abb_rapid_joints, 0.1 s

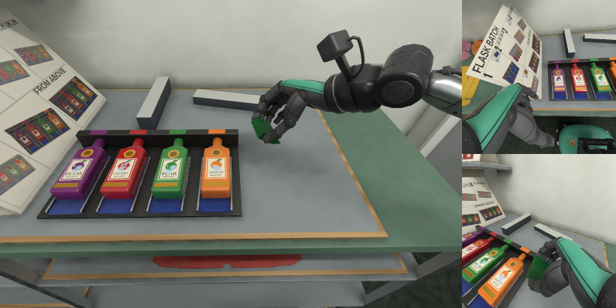R joints 80 64 -65 122 76 -49 58, 498 -74 130, -5 57 -82, 98 20 8, 44, tips 15 17 124, 21 76 125, 4 76 125, -13 76 121, -28 73 110. L joints 89 121 -53 127 -63 83 -136, 307 386 213, -15 -47 -87, -88 -35 33, 59, tips 15 3 125, 15 -96 126, 6 -44 74, -10 -40 66, -21 -39 59. Torso joints 211. Base. Head -1 35. Camera 159 -2 392, 71 -2 -71, -2 -100 0
T_ROB_R: MoveAbsJ [79.9,63.5,-65.4,122.2,75.8,-48.7,58.4], vmax, fine, tool0;
T_ROB_R: g_MoveTo 44.1;
T_ROB_R: Set_thumb [14.7,17.0,124.3];
T_ROB_R: Set_index [20.6,75.9,125.2];
T_ROB_R: Set_middle [4.2,76.2,125.3];
T_ROB_R: Set_ring [-12.7,76.1,121.4];
T_ROB_R: Set_little [-27.6,72.6,109.5];
T_ROB_L: MoveAbsJ [89.4,121.4,-53.3,126.8,-63.2,83.0,-136.4], vmax, fine, tool0;
T_ROB_L: g_MoveTo 58.6;
T_ROB_L: Set_thumb [15.0,3.5,124.6];
T_ROB_L: Set_index [14.8,-96.3,125.8];
T_ROB_L: Set_middle [6.3,-43.9,74.3];
T_ROB_L: Set_ring [-9.6,-40.0,66.0];
T_ROB_L: Set_little [-21.4,-39.2,59.2];
Set_torso [211.1];
Set_base [0.0,0.0,0.0];
Set_head [-1.1,35.4];

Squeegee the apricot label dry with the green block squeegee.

T_ROB_R: MoveAbsJ [78.0,61.7,-65.7,126.4,67.1,-48.1,71.8], vmax, fine, tool0;
T_ROB_R: g_MoveTo 29.1;
T_ROB_R: Set_thumb [15.0,47.0,116.3];
T_ROB_R: Set_index [20.1,59.2,122.2];
T_ROB_R: Set_middle [4.1,67.3,122.9];
T_ROB_R: Set_ring [-11.8,71.3,120.7];
T_ROB_R: Set_little [-27.5,72.5,109.5];
T_ROB_L: g_MoveTo 58.7;
T_ROB_L: Set_thumb [14.9,3.4,124.7];
T_ROB_L: Set_index [14.9,-96.9,125.8];
T_ROB_L: Set_middle [6.3,-43.9,74.4];
T_ROB_L: Set_ring [-9.6,-40.0,66.1];
T_ROB_L: Set_little [-21.3,-39.2,58.9];
Set_base [-0.1,0.0,0.0];
